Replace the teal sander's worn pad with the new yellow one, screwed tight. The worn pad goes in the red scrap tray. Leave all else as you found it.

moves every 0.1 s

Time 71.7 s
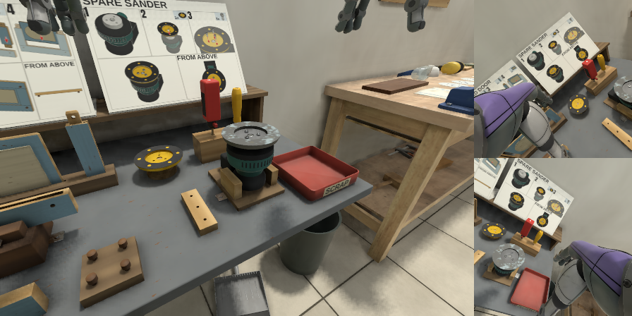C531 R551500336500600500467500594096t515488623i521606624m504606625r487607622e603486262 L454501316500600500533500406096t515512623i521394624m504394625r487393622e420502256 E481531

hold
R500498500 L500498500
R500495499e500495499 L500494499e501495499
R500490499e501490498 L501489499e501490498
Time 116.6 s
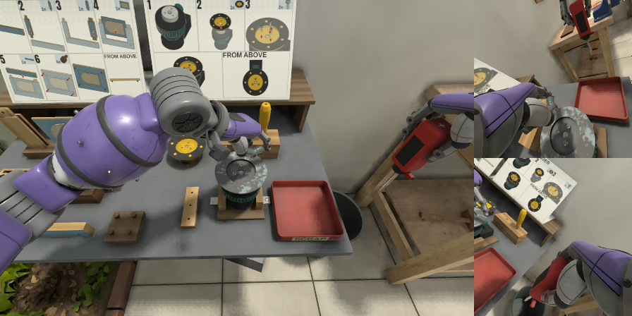C550 R590575315500600500479500598035t516521624i522571625m504572625r488561620e631529225 L507594321502600501425502434000t533422594i529390621m505460564r490462559e423573279 E500550

R500499500500499500500r500501500 Lt501508510i499497498m500500505r500500501
Rr500505501 Lt496541530i496490494m500492528r500500516
Lt493580528i494484489m499462549r498480546
Rr500500501 Lt485594508i493487491m498426543r497434553
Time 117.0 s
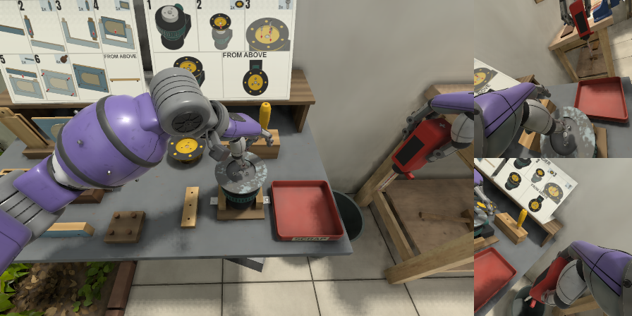C550 R590575315500600500478500598035t516521624i522571625m504572625r488565621e631529225 L507594321502600501425502434050t529475626i524378614m504442604r489457591e423573279 E500550

Rr500495499 Lt487574489i496489491m499418517r496414531
Lt490544482i498494495m500444496r500431504
Rr500503500 Lt495519487
Lt498507494m500493496r501485492
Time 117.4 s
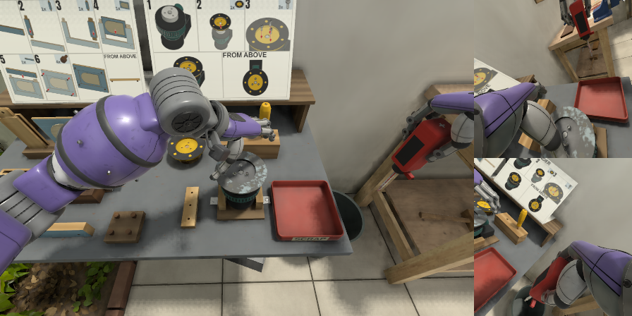C550 R590575315500600500478500598035t516521624i522571625m504572625r488563621e630529225 L507594321502600501425502434096t516535608i521370607m504372609r488377609e423573279 E500550

Lt499503497
Rr500497499
L500501500t499497500i500503502m500502502r500501501
L499506500t500494504m500501501
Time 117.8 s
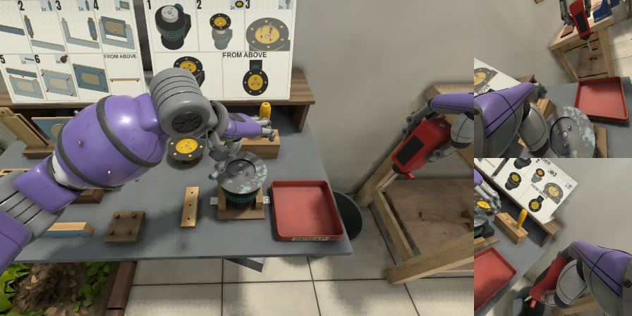C550 R590575315500600500478500598035t516521624i522571625m504572625r488562620e630529225 L507594321502600502425502434096t515535607i521372608m504371609r488371605e423573279 E500550

L499513499t500498501m500502502r500501502
Rr500502501 L499519499t500495504i500504503m500502501r500501501
L499522498t500486508i499509505m500506502
L499520498t500499501i500501501m500501501
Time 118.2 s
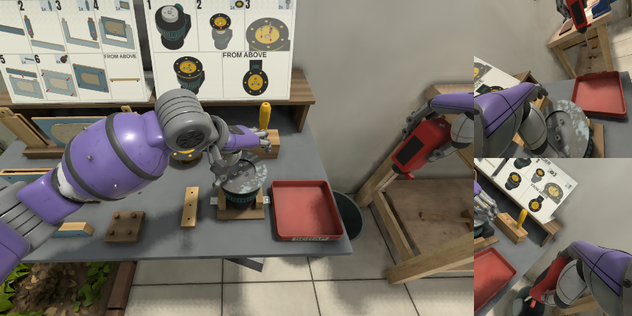C550 R590575315500600500478500598035t516521624i522571625m504572625r488563621e631529225 L506603321502600501425502434096t515525614i521378612m504375611r488372607e422576276 E500550

L500515499t500505497i500497498m500499500
L500508499
hold
L500500500
hold
Lt500498502i500501501m500502502r500502502
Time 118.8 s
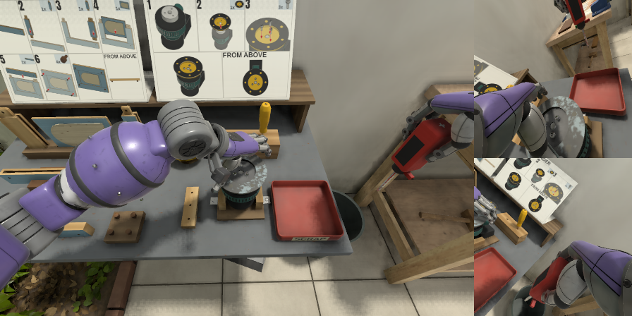C550 R590575315500600500478500598035t516521624i522571625m504572625r488563621e631529225 L507606320502600501425502434096t515533609i521374609m504373611r488372607e422578274 E500550

Lt500491506i500507506m500508506r500508507
Lt500487509i500511509m500511509r500512509
Li500511509m500512509r500512509
Li500512508m500511508r500513508
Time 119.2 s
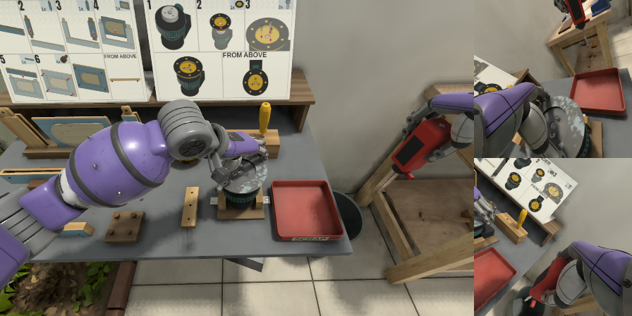C550 R590575315500600500478500598035t516521624i522571625m504572625r488563621e631529225 L507606320502600501425502434096t515523617i521384619m504385620r488385617e422578274 E500550

Lt500506497i500513507m500512506r500512506
Lt500506495i500502500m500499498r500503502
Lt500500499i500502500
Li500502499m500497497r500498499
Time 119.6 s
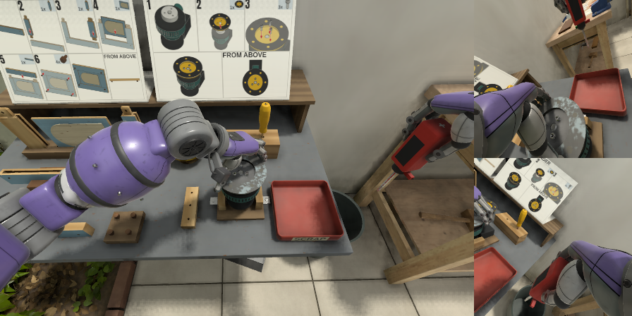C550 R590575315500600500478500598035t516521624i522571625m504572625r488563621e630529225 L507606320502600502425502434096t515527614i521388620m504387620r488390620e422578274 E500550

Lt500493504i500505502m500502501r500502501
Lt500494503i500506502r500503501
L500500500t500494502i500507503m500504502
Lt500494502i499509504m500504502r500502501
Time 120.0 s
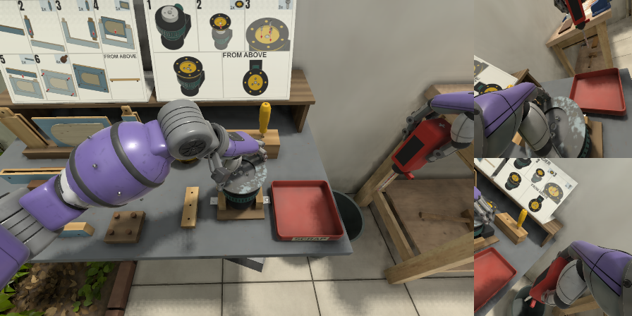C550 R590575315500600500478500598035t516521624i522571625m504572625r488563621e631529225 L507606320502600502425502434096t516521617i521388620m504389622r488391621e422578274 E500550

Lt500494502i499510504m500504502r500503501
Lt499496502
Lr500504501
L500500500t498495502r500503501
L500499500
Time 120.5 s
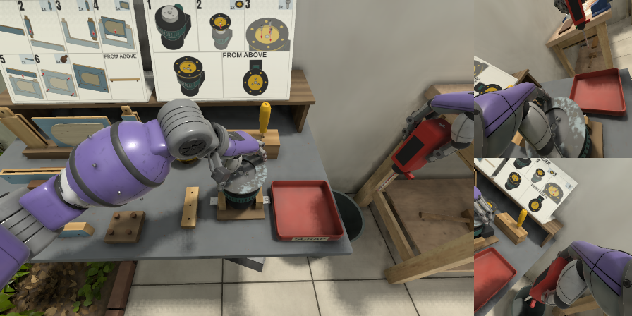C550 R590575315500600500478500598035t516521624i522571625m504572625r488563621e630529225 L507605321502600502425503434096t516522618i521388621m504390623r487392621e422578274 E500550

L500498500
L500496500
L500495500
L500495500
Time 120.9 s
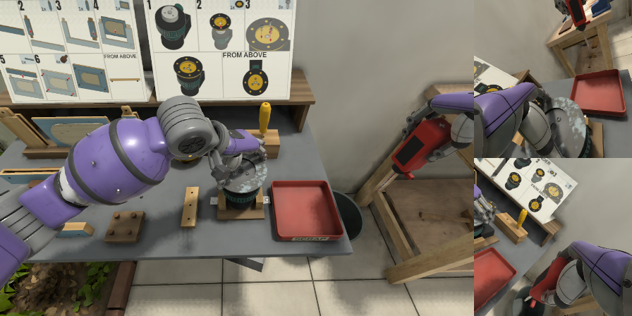C550 R590575315500600500478500598035t516521624i522571625m504572625r488563621e631529225 L507604320502600501425502434096t515522618i521389621m504390623r487392621e422578275 E500550

hold
L500498500
hold
hold
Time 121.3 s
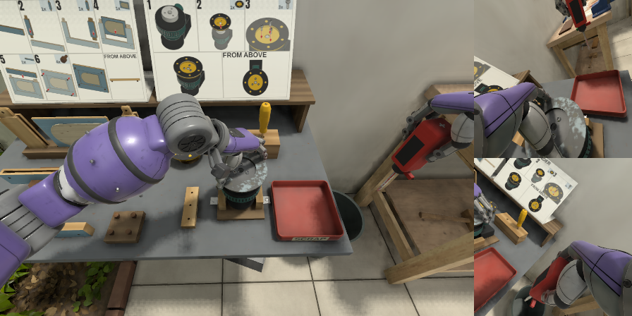C550 R590575315500600500478500598035t516521624i522571625m504572625r488563621e631529225 L507603321502600501425502434096t515522618i521389621m504390623r487392621e422577275 E500550

Rt505542483i497473490m501485494 L501494500
L502488500t498495501i500510503r501503501
L503483499
L507482498
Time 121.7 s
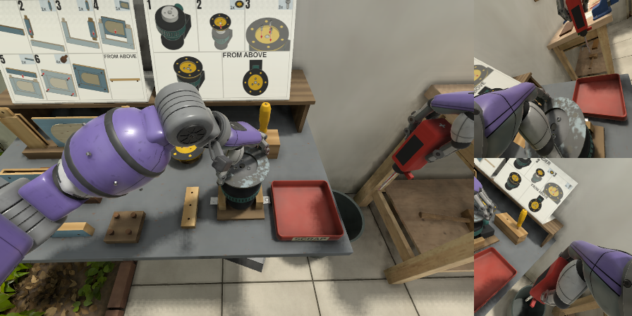C550 R590575315500600500478500598035t516521624i518571625m504571625r487563621e630529225 L507599320502600501425502434096t515522617i521389621m504390623r488392621e423576277 E500550

L519487496500501500500
L532494493
Rt503542483i502474491m501486495 L542499492500501500500
L548501492500502500500
